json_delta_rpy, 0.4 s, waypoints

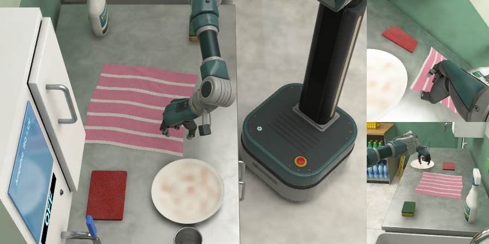R 680 34 947, 0 0 -100, 61 -79 0, 27, tips 15 17 124, 15 76 125, 6 43 75, -10 40 66, -21 39 60. Camera 1262 746 2352, -37 -43 -83, -73 68 -3

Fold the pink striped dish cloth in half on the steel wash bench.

{"arm": {"position": {"x": 6.7, "y": 3.7, "z": -72.3}, "rotation": {"roll": 0.1, "pitch": 0.1, "yaw": 2.0}, "thumb": {"thumb_x": 0.1, "thumb_y": -0.2, "thumb_z": 0.0}, "index": {"index_x": 0.4, "index_y": -0.5, "index_z": -0.4}, "middle": {"middle_x": -0.1, "middle_y": 0.0, "middle_z": 0.1}, "ring": {"ring_x": 0.0, "ring_y": 0.1, "ring_z": -0.7}, "little": {"little_x": 0.3, "little_y": 0.8, "little_z": -0.4}}}
